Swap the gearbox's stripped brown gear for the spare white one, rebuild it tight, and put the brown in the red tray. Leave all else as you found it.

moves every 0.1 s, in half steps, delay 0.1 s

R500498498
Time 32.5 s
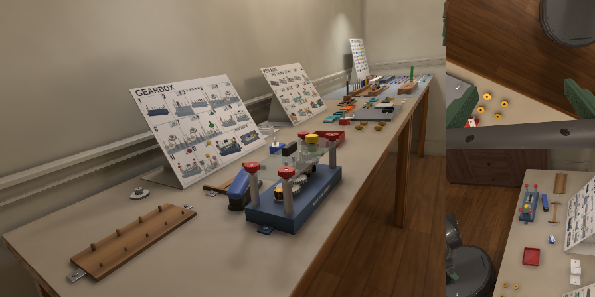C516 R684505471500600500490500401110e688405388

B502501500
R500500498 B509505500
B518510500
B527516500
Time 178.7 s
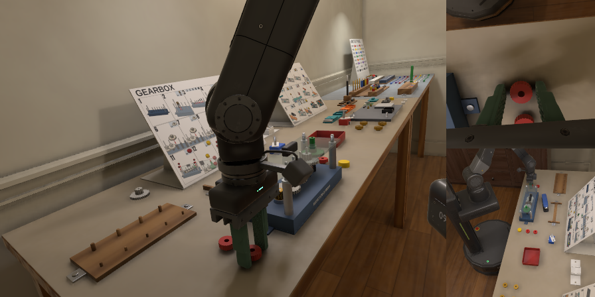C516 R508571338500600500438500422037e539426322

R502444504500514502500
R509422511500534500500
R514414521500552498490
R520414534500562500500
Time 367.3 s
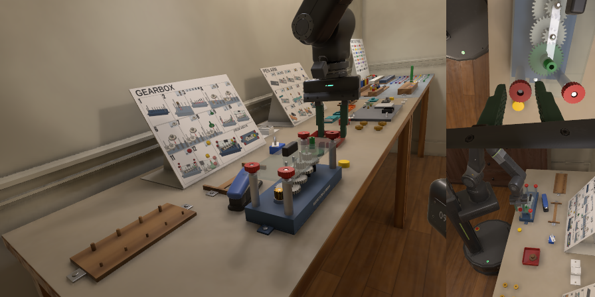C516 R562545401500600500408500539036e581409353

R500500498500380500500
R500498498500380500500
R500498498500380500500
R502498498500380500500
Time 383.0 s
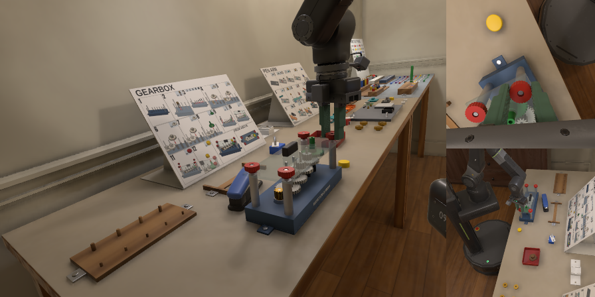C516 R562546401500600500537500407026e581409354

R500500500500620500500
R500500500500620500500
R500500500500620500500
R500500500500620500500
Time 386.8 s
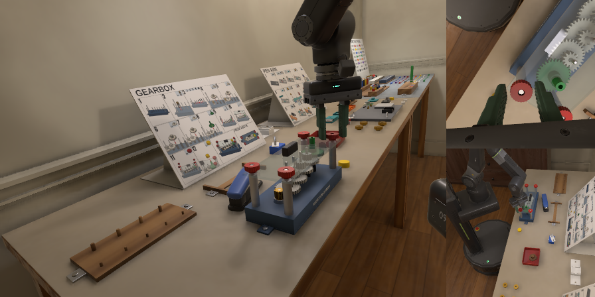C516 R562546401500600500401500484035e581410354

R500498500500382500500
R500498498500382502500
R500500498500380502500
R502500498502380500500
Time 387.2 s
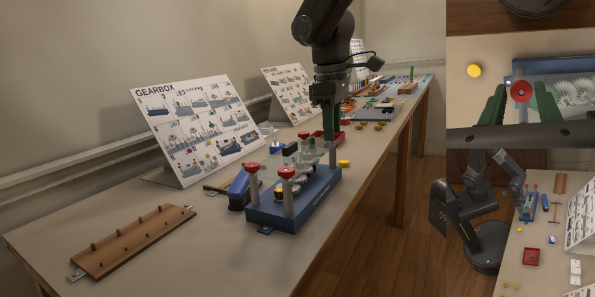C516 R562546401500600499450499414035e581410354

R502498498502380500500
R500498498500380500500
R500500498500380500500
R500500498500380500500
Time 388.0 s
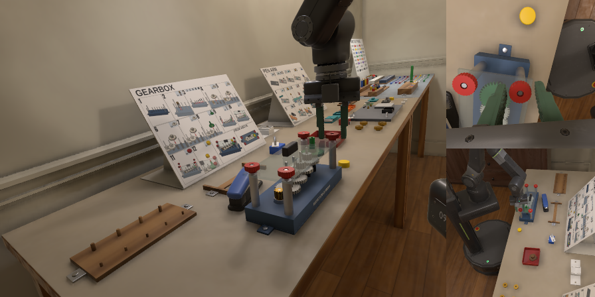C516 R562546401500600500595500469035e581410354

R502500498500424500500
R502500500500464500500
R500498498500488500500
hold
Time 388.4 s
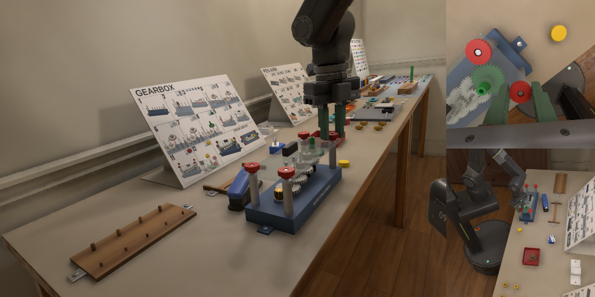C516 R562546401500600500596500526027e581410354

hold
hold
hold
R502498498500550500500
R502498498500600500500
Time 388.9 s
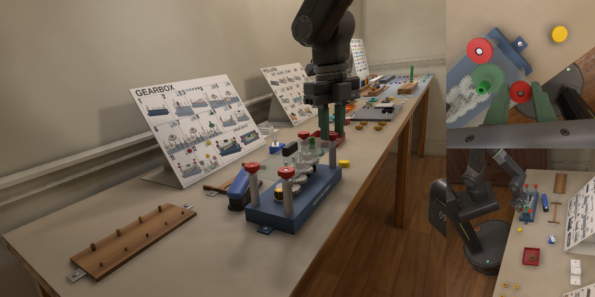C516 R562546401500600500597500524026e581410354

R502498498500618500500
R502498498500618500500
R502498498500620500500
R502498498500620500500
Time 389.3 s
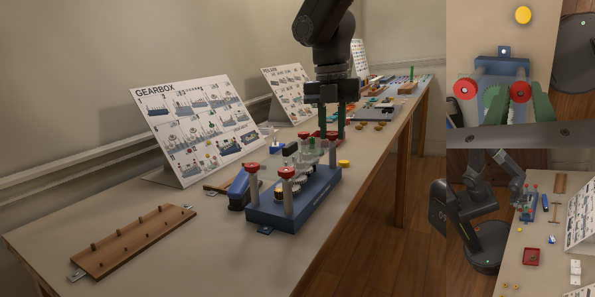C516 R562546401500600500581500441026e581410354

R500498498500620500500
R500498500500620500500
R500498500500620500500
R500498500500620500500
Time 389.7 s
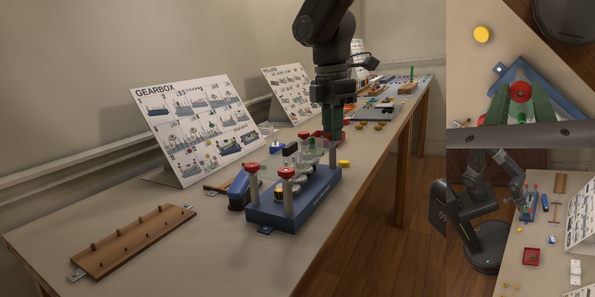C516 R562546401500600500505500400026e581410354

R500498500500620500500
R500498500500620500500
R500498500500620500500
R500498500498620500500
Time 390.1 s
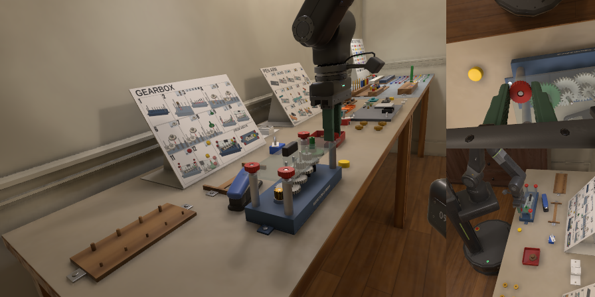C516 R562546401500600500425500433026e581410354

R500498500498620500500
R502498500500612500500
R502498500500570500500
R502498500500526500500
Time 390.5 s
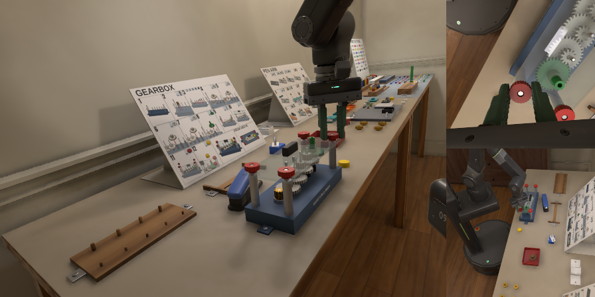C516 R562546401500600500400500509026e580410354

hold
hold
R502498500500518500500
R502498500500538500500
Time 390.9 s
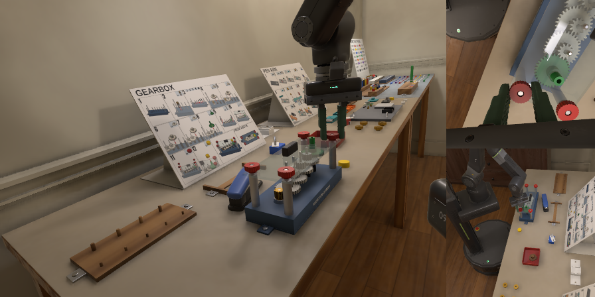C516 R562546401500600500401500516026e580410354

R502498500500544500500
R502498500500544500500
R502498500500544500500
R502498500500546500500
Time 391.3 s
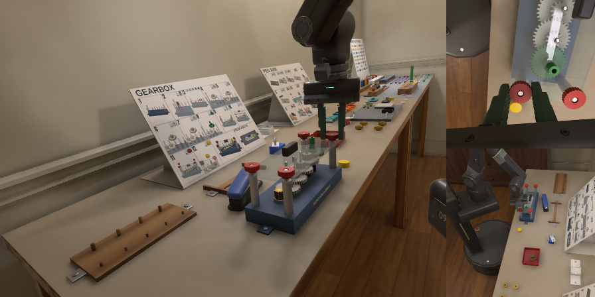C516 R562546401500600500412500547026e580410354

R502498500500546500500
R502498500500546500500
R502498500500546500500
R502498500500544500500
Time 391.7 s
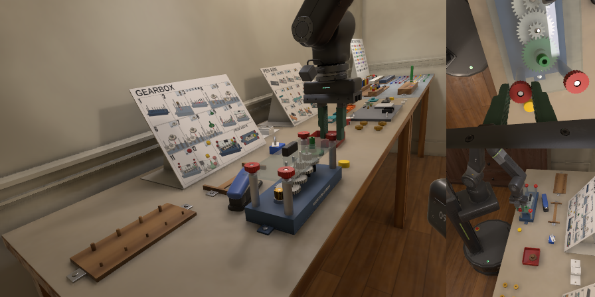C516 R562546401500600500432500573026e581410354

R502498498500500500500
hold
hold
hold
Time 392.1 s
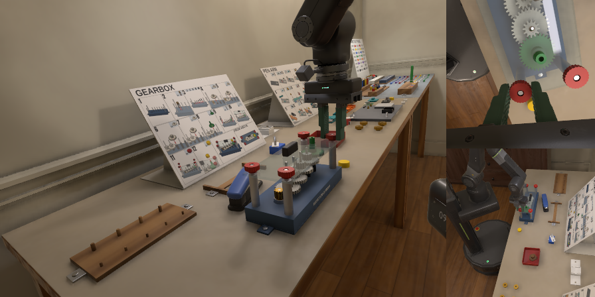C516 R562546401500600500436500577026e581410354

hold
R500500498500502500500
R500500498500526500500
R500500498500552500500
R500500498500566500500
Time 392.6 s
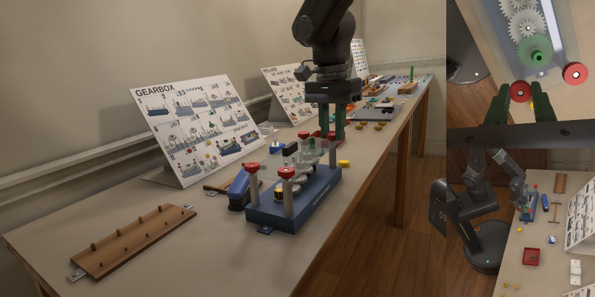C516 R562546401500600500445500583026e581410354

R500498498500566500500
R500498498500546500500
R502498498500522500514
R502498498500510500512
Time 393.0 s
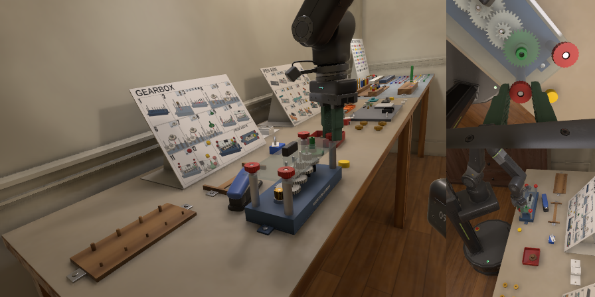C516 R562546401499600500479500598026e581410354

hold
hold
hold
hold
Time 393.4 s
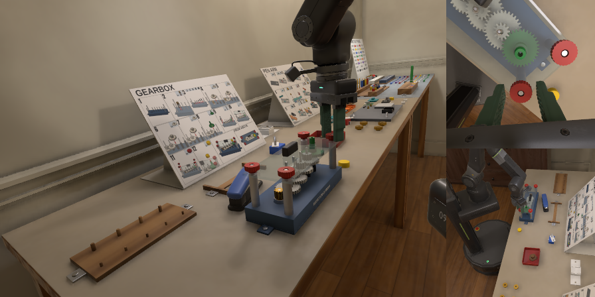C516 R562546401499600500482500598038e581410354

hold
hold
R502476502500488500500
R505450506500468500500
R516442516502438500500
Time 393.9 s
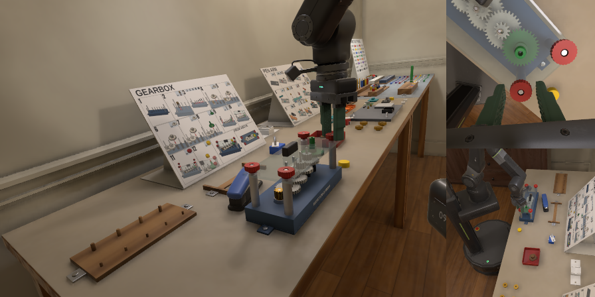C516 R562544401500600499479501598038e582409353

R525450529502412500500
R537476544500400500500
R542502554500398500500
R542532552500396500500
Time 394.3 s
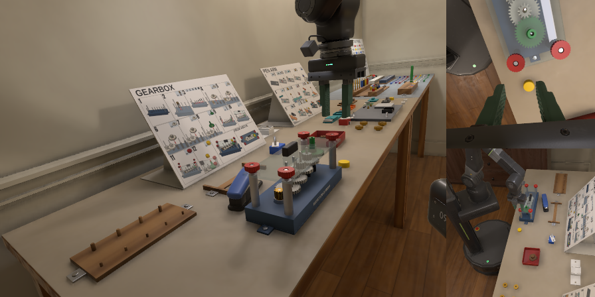C516 R567535407499600500429499570038e588407350

R535550543502396498500
R525564531502396498500
R516572520502396500500
R511578513500398500500
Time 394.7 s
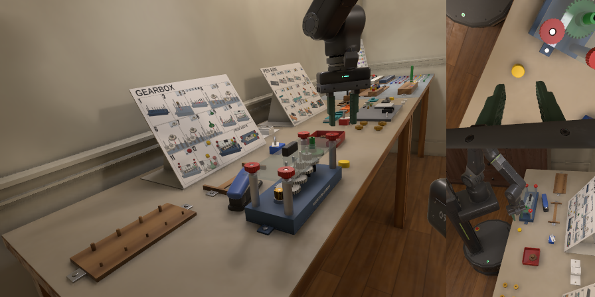C516 R575544417500600500400500501038e586412363

R507576505500400500500
R504568502502410500500
R502554500502428500500
R502530498502460500500
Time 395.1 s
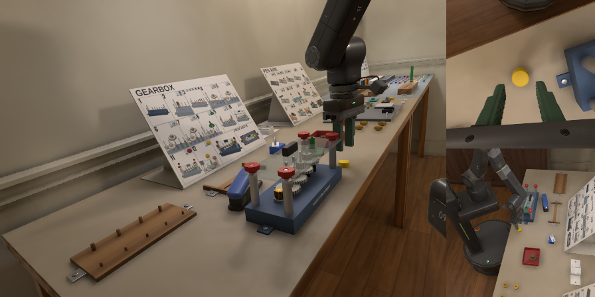C516 R576561419500600500425500434038e580420376

R500510498500486500500
R500500498500498500500
hold
R502502498
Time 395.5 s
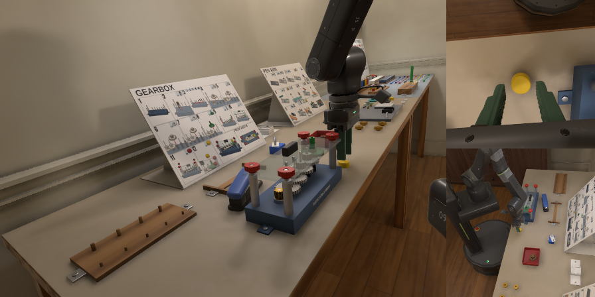C516 R576565419500600500438500421038e579423379

R500514498
R500526498
R500526500
R500520498
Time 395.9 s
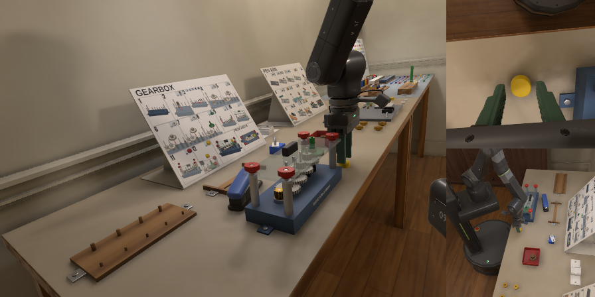C516 R576568419500600500438500422038e577425381

R500510498
R500504498
hold
R502500498500500500478
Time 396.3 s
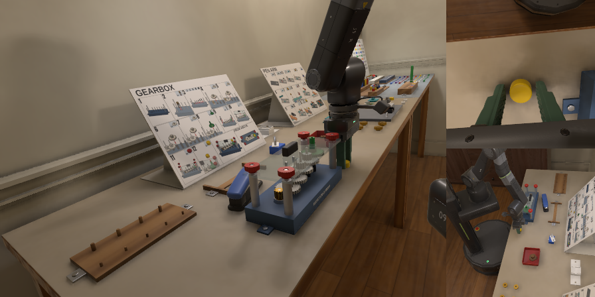C516 R576571419500600500438500422038e576427384

hold
hold
hold
hold
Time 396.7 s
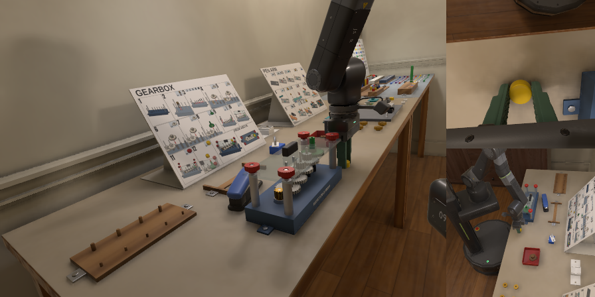C516 R576571419500600500438500422027e576427384

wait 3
R500478498
R498454498
R495428494
R491412491
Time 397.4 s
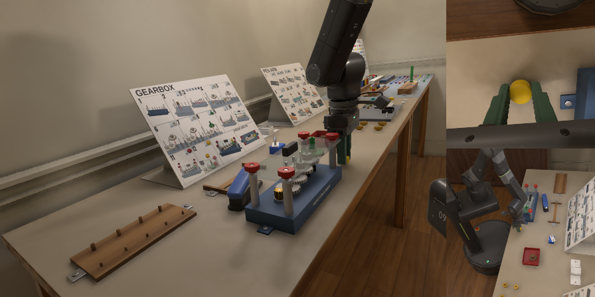C516 R576567419500600500438500422027e578424380

R480408484
R469412475
R458424468
R450438461500500500500
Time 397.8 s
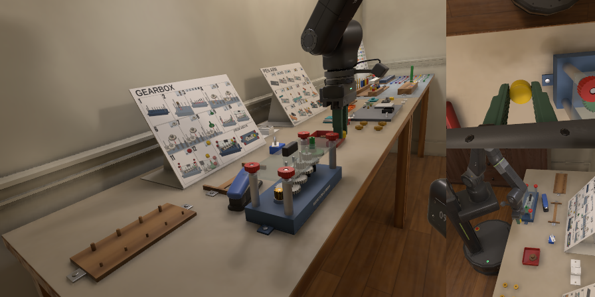C516 R572548416500600500438500422027e583413364

R439452452
R432466447
R434484447
R443502454
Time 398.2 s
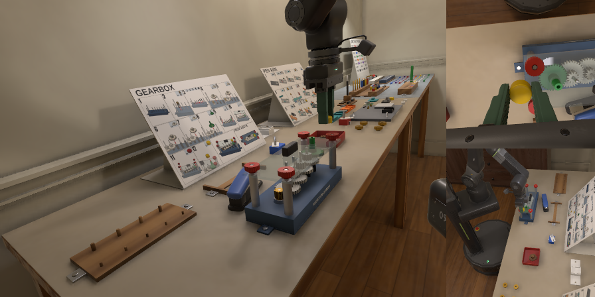C516 R559537407501600501438501422027e583408351

R460522468
R478532482
R493522493
hold
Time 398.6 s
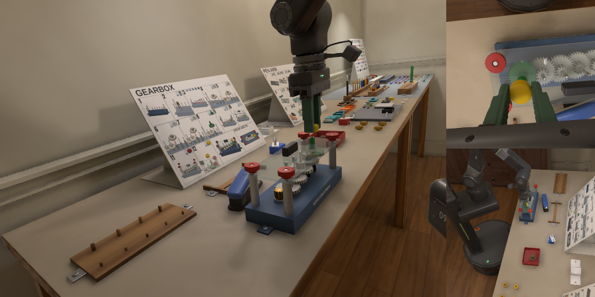C516 R550541400501600500438500422027e578409350

R502500498
hold
hold
hold
hold
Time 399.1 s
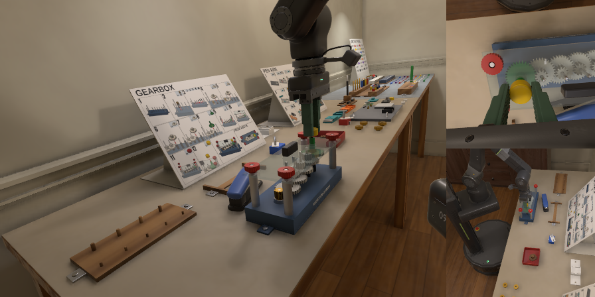C516 R550542400500600500438500422027e578409350

R502502498
R502506498
R502508498
R500508500
R500510498
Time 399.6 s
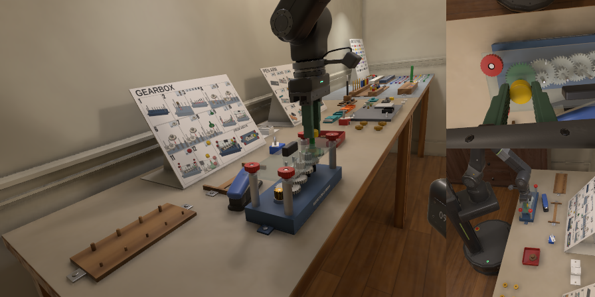C516 R550543400500600500438500422027e577410351

R502512498
R502516498
R502520498
R500500498
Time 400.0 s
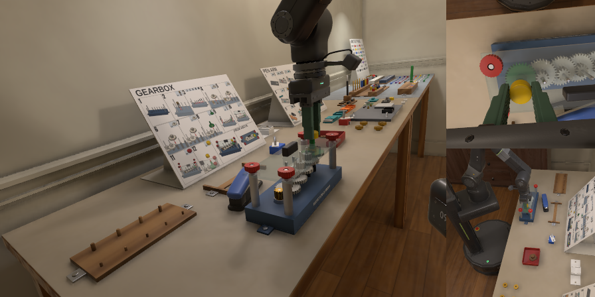C516 R550543400500600500438500422027e576410352

hold
R500488500
hold
hold
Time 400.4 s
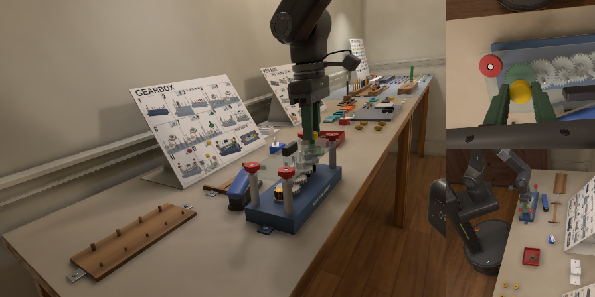C516 R550544400500600500438500422027e576410352

hold
hold
R502502498
R502504498
R502506498
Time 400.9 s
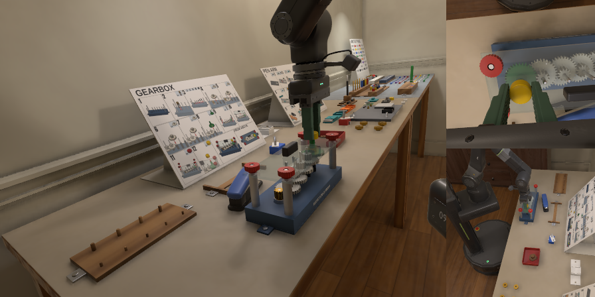C516 R550544400500600500438500422027e576410352

R500506498
R500504498
R500504498
R502504498
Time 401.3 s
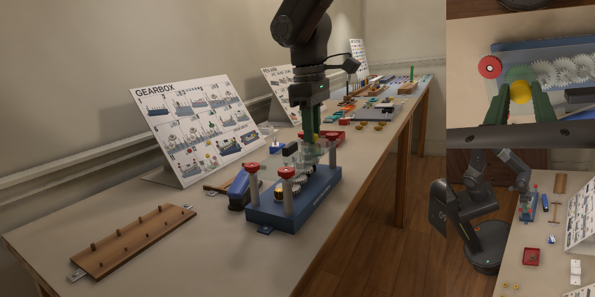C516 R550545400500600500438500422027e576411353

R502506498
hold
hold
hold
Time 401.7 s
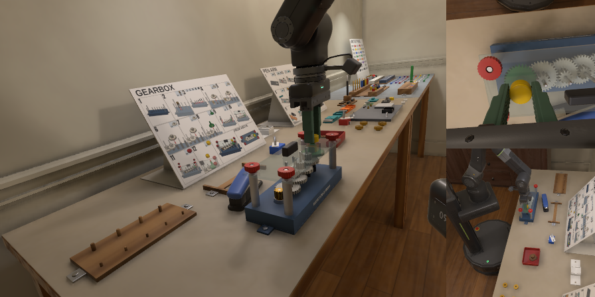C516 R550545400500600500438500422027e575411353

hold
R500506498
hold
R500508498
R500510498498500500500
R502512498
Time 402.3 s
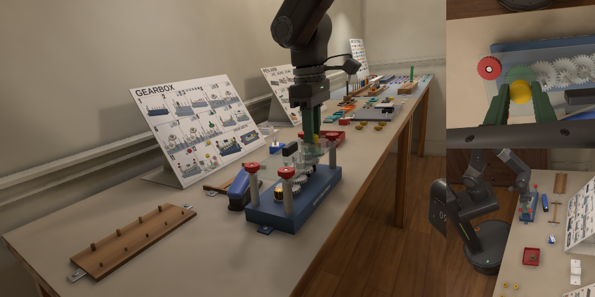C516 R550545400500600500438500422027e575411353

hold
R502514498
hold
R500500500500500500500
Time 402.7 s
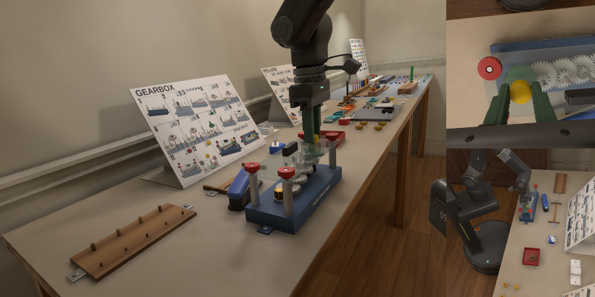C516 R550546400500600500438500422027e575411353

hold
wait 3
R500498498
R500496498
hold
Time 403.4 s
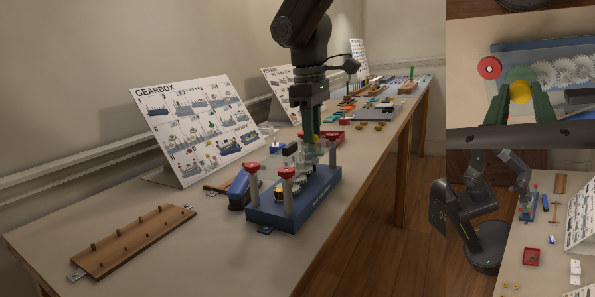C516 R550545400500600499438499422027e575411353

hold
R500498500500500500515
R500498500500500500512
hold
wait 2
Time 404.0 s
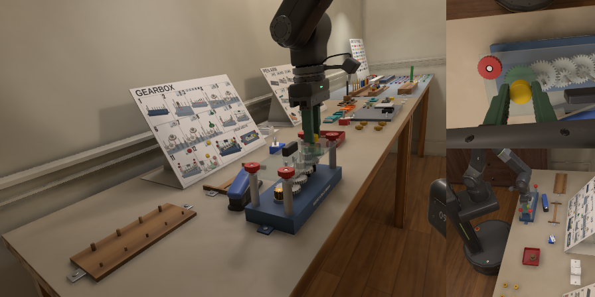C516 R550545400500600499438499422037e575411353

R502498498
hold
hold
hold
R502482498
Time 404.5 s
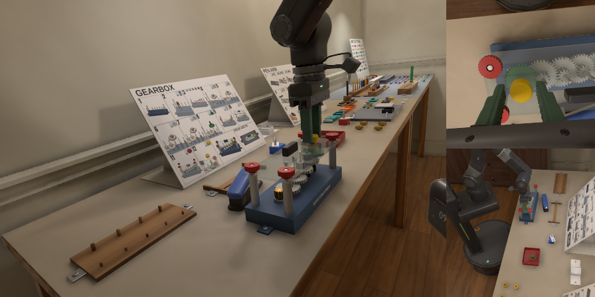C516 R550545400500600499438500422039e576411353

R502462498500500500540
R501438494500500500540
R501422490502500500540
R506414477502500500540
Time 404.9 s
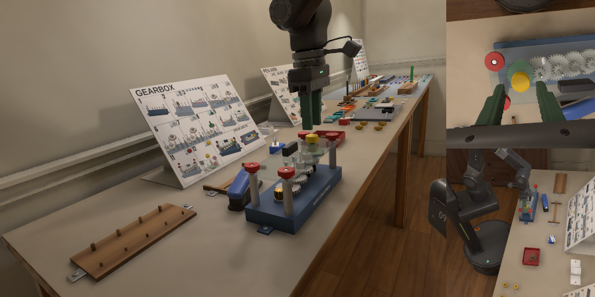C516 R550535399500600499438500422041e580408348

R510416463500500500529
R515424448
R516438438
R516456440
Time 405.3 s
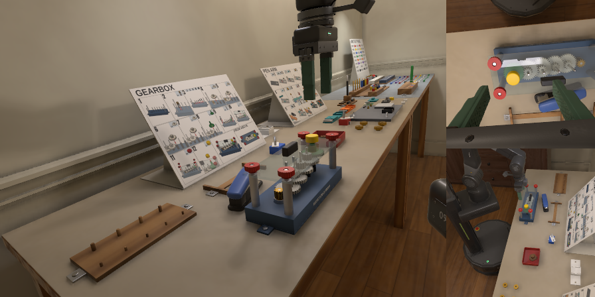C516 R553518391500600500438500422080e594402334

R511472453
R505486473
hold
hold
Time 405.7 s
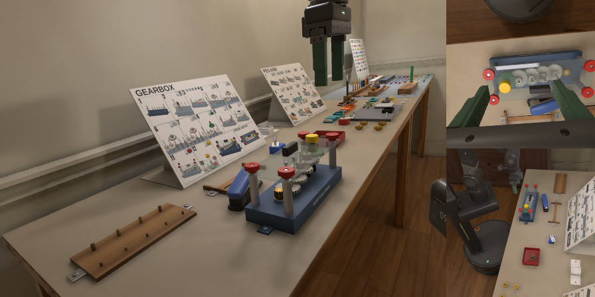C516 R555513382500600500438500422080e603401325

R500500500
hold
hold
hold
